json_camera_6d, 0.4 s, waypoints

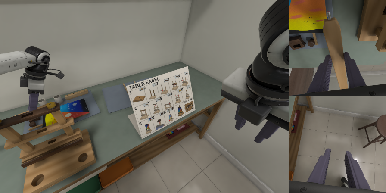R 262 84 295, 42 58 70, 49 51 -71, 34. L -528 62 558, -39 86 32, 63 50 -59, 29. Base. Head 15 40. Camera 1377, 0 -77 -64
{"right": {"position": [0.262, 0.084, 0.295], "rotation": [0.767, -0.638, 0.074, 0.489, 0.506, -0.711], "gripper": 0.034}, "left": {"position": [-0.528, 0.062, 0.558], "rotation": [0.672, 0.027, 0.740, 0.632, 0.502, -0.591], "gripper": 0.029}, "base": [0.000, 0.000, 0.000], "head": [0.262, 0.698]}

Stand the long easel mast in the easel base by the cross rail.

{"right": {"position": [0.261, 0.084, 0.295], "rotation": [0.767, -0.638, 0.073, 0.490, 0.507, -0.709], "gripper": 0.034}, "left": {"position": [-0.528, 0.062, 0.557], "rotation": [0.670, 0.031, 0.742, 0.632, 0.501, -0.591], "gripper": 0.000}, "base": [0.007, 0.001, 0.253], "head": [0.261, 0.697]}
